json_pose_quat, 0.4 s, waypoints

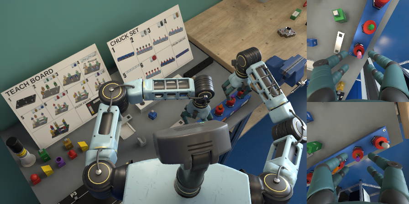R 570 -220 137, 0 1 -100, 29 -96 -1, 44, tips 19 -30 131, 19 30 131, -19 30 131, -19 -30 131. L 407 -54 143, 0 0 -100, -40 -92 0, 44, tips 19 30 131, 19 -30 131, -19 -30 131, -19 30 131. Base. Camera -194 66 1119, 57 5 -82, 9 -100 0
{"right": {"position": [0.570, -0.220, 0.137], "rotation": [0.003, -0.989, -0.145, -0.001], "gripper": 0.044, "thumb": [0.019, -0.030, 0.131], "index": [0.019, 0.030, 0.131], "middle": [-0.019, 0.030, 0.131], "ring": [-0.019, -0.030, 0.131]}, "left": {"position": [0.407, -0.054, 0.143], "rotation": [0.001, 0.979, -0.202, -0.001], "gripper": 0.044, "thumb": [0.019, 0.030, 0.131], "index": [0.019, -0.030, 0.131], "middle": [-0.019, -0.030, 0.131], "ring": [-0.019, 0.030, 0.131]}, "base": [0.000, 0.000, 0.000]}

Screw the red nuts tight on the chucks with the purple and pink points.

{"right": {"position": [0.484, -0.280, 0.198], "rotation": [0.000, -0.989, -0.146, -0.003], "thumb": [0.019, -0.031, 0.131]}, "left": {"position": [0.338, 0.042, 0.200], "rotation": [0.000, 0.979, -0.202, -0.002], "index": [0.019, -0.031, 0.131]}}
